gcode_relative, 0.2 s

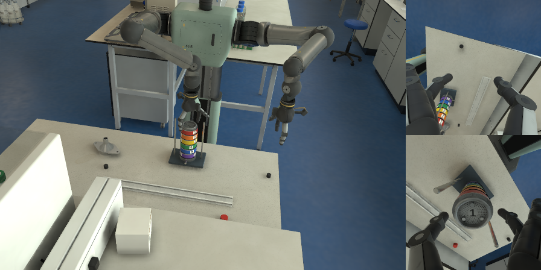R 379 13 228, 0 0 -100, -82 57 0, 95, tips 0 -58 145, 23 102 130, 0 55 147, -23 103 129. L 484 426 313, -1 -1 -100, 98 19 -1, 79, tips 0 49 145, 23 -102 129, 0 -48 147, -23 -102 129. Base. Camera 1762 244 1162, -81 -10 -58, -17 98 7

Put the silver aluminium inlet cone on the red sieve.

T1 G91 G1 X0.7 Y-6.9 Z34.9 A-0.4 B-0.3 C0.0 S103.7
T1 M100 (thumb) 0.0 -3.7 -0.1
T1 M100 (middle) 0.0 3.3 0.0
T2 G91 G1 X0.0 Y0.0 Z0.0 A0.0 B0.0 C0.0 S80.1
